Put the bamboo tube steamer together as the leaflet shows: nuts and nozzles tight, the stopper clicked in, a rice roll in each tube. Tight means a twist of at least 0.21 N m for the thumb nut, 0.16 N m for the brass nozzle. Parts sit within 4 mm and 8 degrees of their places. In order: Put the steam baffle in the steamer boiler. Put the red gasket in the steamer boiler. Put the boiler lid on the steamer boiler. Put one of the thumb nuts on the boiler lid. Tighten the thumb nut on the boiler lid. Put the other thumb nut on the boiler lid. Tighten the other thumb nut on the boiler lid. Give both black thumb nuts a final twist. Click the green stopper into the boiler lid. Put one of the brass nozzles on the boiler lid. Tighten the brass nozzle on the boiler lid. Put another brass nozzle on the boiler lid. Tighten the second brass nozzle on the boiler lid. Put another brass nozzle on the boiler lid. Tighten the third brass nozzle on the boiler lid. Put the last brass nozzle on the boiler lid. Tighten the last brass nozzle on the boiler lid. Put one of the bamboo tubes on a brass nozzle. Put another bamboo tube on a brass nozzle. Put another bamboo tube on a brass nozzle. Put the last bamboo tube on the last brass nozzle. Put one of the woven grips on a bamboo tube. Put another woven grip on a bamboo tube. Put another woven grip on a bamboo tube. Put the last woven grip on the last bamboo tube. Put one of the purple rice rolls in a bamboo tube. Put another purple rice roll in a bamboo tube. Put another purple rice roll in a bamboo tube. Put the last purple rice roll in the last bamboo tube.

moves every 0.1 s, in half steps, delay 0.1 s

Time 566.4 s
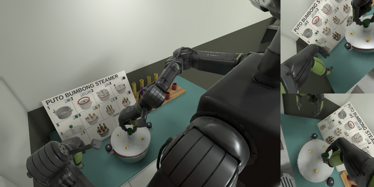C538 R481629347499600499403500525009t515531624i515565625m507545562r490543556l478542550e547574406 L438626315500600500536500407041t515481624i523425625m506425625r490460566l478461560e485633265

R502504500
R504504500
R504502500
R502502500
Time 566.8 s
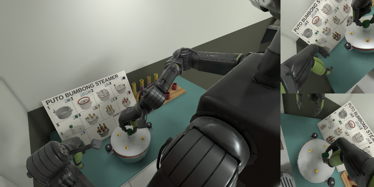C538 R481630347499600499403499525009t515531624i515565625m507545562r490543556l478542550e547575406 L438626315500600500536500407041t515481624i523425625m506425625r490460566l478461560e485633265

R502504500
R504504500
R504504500
R504504500
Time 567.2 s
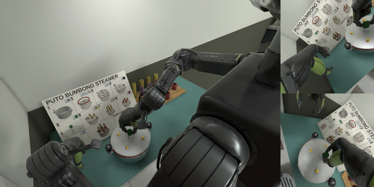C538 R481631347499600499403500525009t515531624i515565625m507545562r490543556l478542550e547576406 L438626315500600500536500407041t515481624i523425625m506425625r490460566l478461560e485633265

R502504500
R502504500
R502498500
hold
